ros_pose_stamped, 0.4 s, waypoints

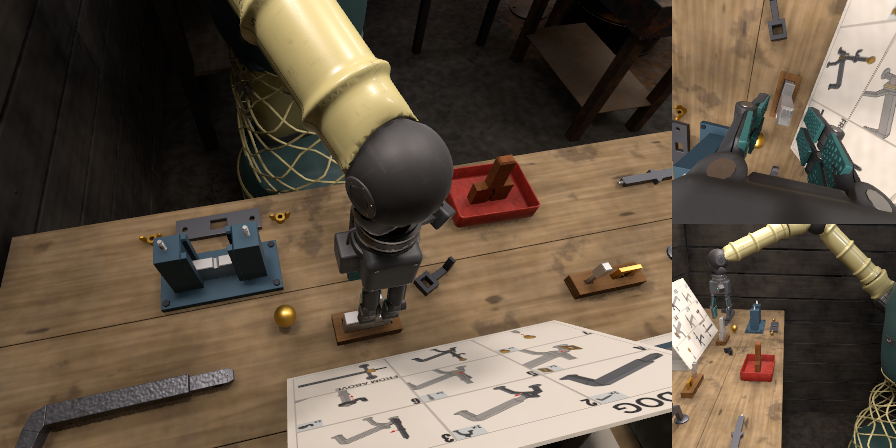R 883 -261 134, 0 0 -100, 97 -24 0, 48. Base. Camera 1058 -406 629, -48 25 -84, 43 90 1
pose: {position: {x: 0.8826, y: -0.2610, z: 0.1343}, orientation: {x: -0.788, y: -0.616, z: 0.001, w: 0.001}}
gripper: {position: 0.0480}
base: {forward: 0.0000, left: 0.0000, turn_left: 0.000}

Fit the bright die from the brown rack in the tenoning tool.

pose: {position: {x: 0.8824, y: -0.2607, z: 0.0966}, orientation: {x: -0.788, y: -0.616, z: 0.000, w: 0.001}}
